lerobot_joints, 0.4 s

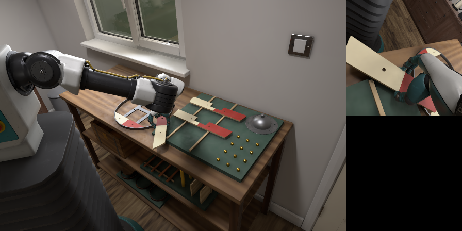R joints -17 64 89 100 -70 -91, 271 -475 64, -2 -6 -100, 21 98 -7, 50, tips 15 14 124, 24 79 125, 6 79 125, -10 43 56, -22 42 51. Torso joints 460. Base. Camera -659 -458 814, 79 -7 -60, -17 -98 -11
{"j1.pos": -17.2, "j2.pos": 64.3, "j3.pos": 88.7, "j4.pos": 99.5, "j5.pos": -69.6, "j6.pos": -90.8, "grip.pos": 52, "thumb_x.pos": 15.0, "thumb_y.pos": 14.0, "thumb_z.pos": 124.2, "index_x.pos": 23.5, "index_y.pos": 79.3, "index_z.pos": 125.4, "middle_x.pos": 6.5, "middle_y.pos": 79.3, "middle_z.pos": 125.2, "ring_x.pos": -10.1, "ring_y.pos": 43.3, "ring_z.pos": 55.9, "little_x.pos": -21.8, "little_y.pos": 41.9, "little_z.pos": 50.6, "t1.pos": 459.8, "forward.pos": 0.0, "left.pos": 0.0, "turn_left.pos": 0.0}

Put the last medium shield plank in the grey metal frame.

{"j1.pos": -19.6, "j2.pos": 62.9, "j3.pos": 96.3, "j4.pos": 91.4, "j5.pos": -56.5, "j6.pos": -66.3, "grip.pos": 37, "thumb_x.pos": 16.0, "thumb_y.pos": 31.3, "thumb_z.pos": 121.4, "index_x.pos": 22.7, "index_y.pos": 69.9, "index_z.pos": 124.4, "middle_x.pos": 6.2, "middle_y.pos": 69.8, "middle_z.pos": 123.4, "ring_x.pos": -10.3, "ring_y.pos": 43.5, "ring_z.pos": 55.7, "little_x.pos": -21.4, "little_y.pos": 41.9, "little_z.pos": 50.5, "t1.pos": 459.9, "forward.pos": -0.1, "left.pos": 0.1, "turn_left.pos": 0.0}
